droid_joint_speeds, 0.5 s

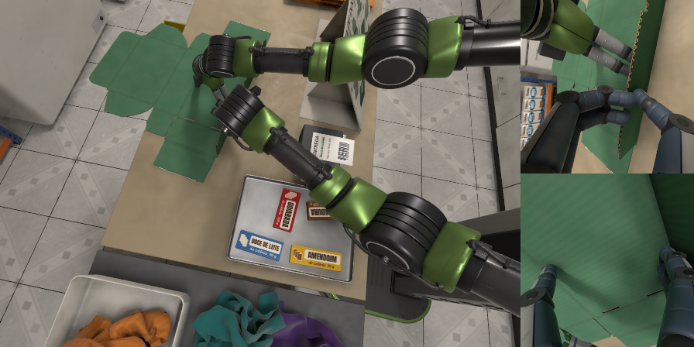R joints 0 61 16 -28 -44 -134, 810 -256 16, 0 1 -100, -86 51 1, 126, tips 0 -75 145, 12 74 147, -12 74 146. L joints -26 50 45 19 -86 9, 753 -171 93, 61 -46 -65, -74 -2 -68, 6, tips 0 41 145, 12 18 116, -12 18 115. Torso joints 565. Base. Camera 590 201 727, 3 -34 -94, -97 -24 5

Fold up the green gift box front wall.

[0.00, 0.00, 0.00, 0.00, 0.00, 0.00, 0.07, 0.000, 0.002, 0.001, 0.000, 0.000, 0.000, 0.000, 0.000, 0.000, 0.00, 0.00, 0.01, 0.00, 0.00, 0.00, 0.91, 0.000, 0.025, 0.009, 0.000, 0.000, 0.000, 0.000, 0.000, 0.000, 0.000, 0.000, 0.000, 0.000]
